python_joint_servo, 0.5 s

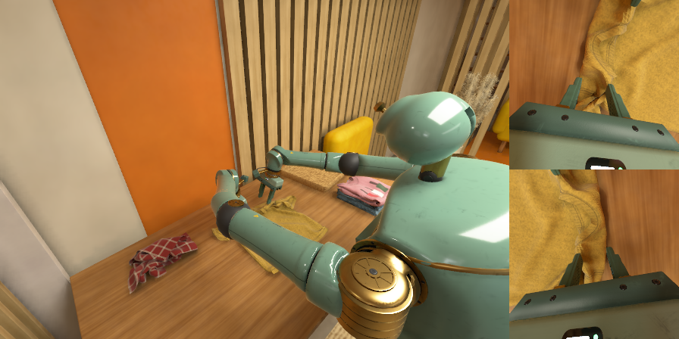R joints 85 9 -66 48 -137 93 -85, 682 -70 830, 14 26 -95, 99 0 14, 44. L joints 100 10 -105 47 -93 73 -79, 684 74 830, 13 -26 -96, -99 0 -13, 45. Torso joints 230. Base. Camera 37 504 1477, 67 -55 -50, -66 -75 -6
right.servo_j([1.481, 0.166, -1.151, 0.846, -2.384, 1.624, -1.487])
right.gripper.move(0.044)
left.servo_j([1.750, 0.181, -1.833, 0.818, -1.618, 1.278, -1.377])
left.gripper.move(0.045)
torso.move(0.230)
base.move(0.000, 0.000, 0.000)

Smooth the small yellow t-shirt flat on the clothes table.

right.servo_j([1.492, 0.347, -1.207, 1.204, -2.404, 1.780, -1.360])
right.gripper.move(0.045)
left.servo_j([1.869, 0.364, -1.895, 1.213, -1.676, 1.289, -1.156])
torso.move(0.231)
